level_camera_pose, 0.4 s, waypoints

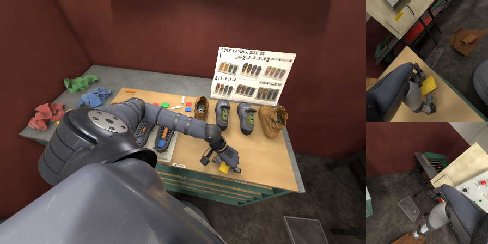R 561 278 -106, 0 100 0, 94 0 34, 96, tips 15 -12 123, 21 106 124, 4 106 125, -13 107 122, -28 104 102. L 192 632 207, 0 100 0, -88 0 47, 30, tips 16 -15 107, 16 -78 107, 6 -43 74, -10 -40 66, -21 -39 59. Base. Head 45 53. Camera 642, 0 80 60, 100 0 0
R640570224500600500594500534096t500500500i500500500m500500500r500500500l500500500 L548658302500600500412500547030t500500500i500500500m500500500r500500500l500500500 B500500500 E500500

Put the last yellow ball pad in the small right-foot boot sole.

L548658302500600500412500547023t500495499i500505500l499500500
